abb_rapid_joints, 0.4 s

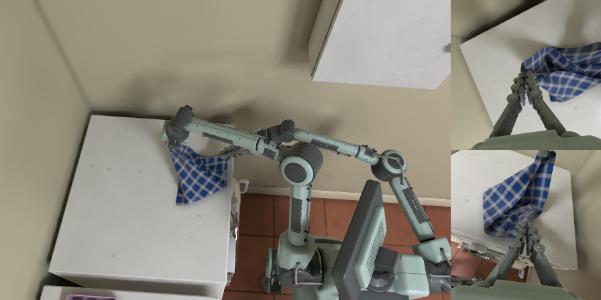R joints 95 -17 -84 62 -68 46 -25, 463 429 927, -10 79 -61, 99 13 1, 2. L joints 151 3 117 90 32 58 106, 445 612 1003, 21 24 -95, -5 -97 -25, 2. Torso joints 249. Camera -124 434 2070, 47 0 -88, 6 -100 3
T_ROB_R: MoveAbsJ [95.1,-17.1,-84.2,61.9,-68.4,46.3,-25.0], vmax, fine, tool0;
T_ROB_R: g_MoveTo 2.0;
T_ROB_L: MoveAbsJ [150.6,3.0,117.1,89.7,32.2,57.7,105.7], vmax, fine, tool0;
T_ROB_L: g_MoveTo 1.7;
Set_torso [249.2];

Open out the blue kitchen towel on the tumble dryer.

T_ROB_R: MoveAbsJ [106.3,-14.4,-85.5,67.9,-73.8,37.6,-2.5], vmax, fine, tool0;
T_ROB_R: g_MoveTo 1.3;
T_ROB_L: MoveAbsJ [150.1,6.8,112.8,78.8,35.4,58.2,118.1], vmax, fine, tool0;
T_ROB_L: g_MoveTo 0.0;
